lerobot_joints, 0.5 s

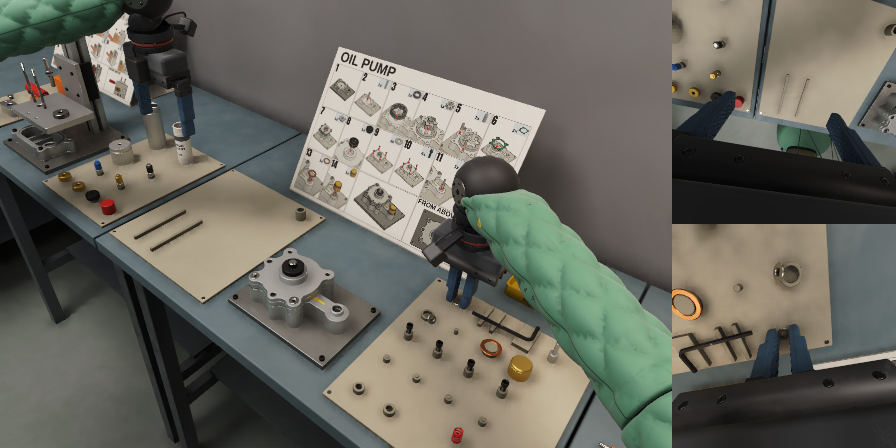R joints 88 40 -87 95 -92 92 -125, 836 -169 798, 0 0 -100, 0 100 0, 14. L joints 97 62 -78 110 99 -106 50, 699 361 982, -1 0 -100, 0 -100 0, 110. Torso joints 460. Base. Camera 251 -380 1388, 62 50 -61, 64 -77 3
{"right_j1.pos": 88.0, "right_j2.pos": 39.6, "right_j3.pos": -86.7, "right_j4.pos": 94.8, "right_j5.pos": -91.9, "right_j6.pos": 91.6, "right_j7.pos": -125.1, "right_grip.pos": 12, "left_j1.pos": 97.0, "left_j2.pos": 61.8, "left_j3.pos": -77.6, "left_j4.pos": 110.2, "left_j5.pos": 99.5, "left_j6.pos": -106.3, "left_j7.pos": 50.2, "left_grip.pos": 100, "t1.pos": 460.0, "forward.pos": 0.0, "left.pos": 0.0, "turn_left.pos": 0.0}

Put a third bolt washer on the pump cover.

{"right_j1.pos": 88.7, "right_j2.pos": 39.6, "right_j3.pos": -86.2, "right_j4.pos": 94.8, "right_j5.pos": -91.3, "right_j6.pos": 92.5, "right_j7.pos": -125.2, "right_grip.pos": 11, "left_j1.pos": 97.0, "left_j2.pos": 61.8, "left_j3.pos": -77.6, "left_j4.pos": 110.2, "left_j5.pos": 99.5, "left_j6.pos": -106.3, "left_j7.pos": 50.2, "left_grip.pos": 100, "t1.pos": 460.0, "forward.pos": 0.0, "left.pos": 0.0, "turn_left.pos": 0.0}
